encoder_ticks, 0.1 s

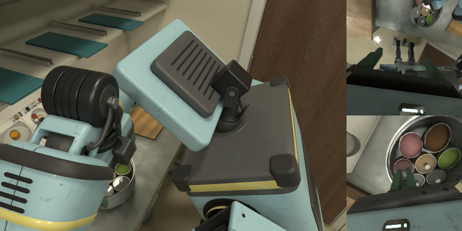R joints 128 -6 -94 68 99 -89 109, 510 101 931, 0 0 -100, -57 -82 0, 13. L joints 144 50 -53 115 -43 115 -93, 309 218 1206, 0 -21 -98, -2 -98 21, 110. Torso joints 364. Base. Camera 129 464 1582, 22 -75 -63, -95 -31 4
3509,1979,983,2827,3176,1039,3284,13,3684,2616,1446,3362,1557,3360,987,110,364,0,0,2048

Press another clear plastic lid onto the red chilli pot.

3507,1979,982,2827,3175,1040,3283,7,3684,2616,1446,3362,1557,3360,987,110,364,0,0,2048
